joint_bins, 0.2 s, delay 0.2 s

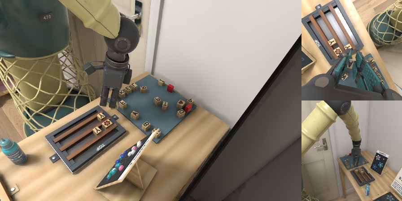R joints 136 12 29 107 -40 -55 8, 669 -100 94, -15 -12 -98, -62 79 0, 17. Torso joints 556. Camera 1003 -379 536, -37 60 -71, 79 61 10

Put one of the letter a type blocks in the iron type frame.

134 130 115 136 139 142 158 21 127
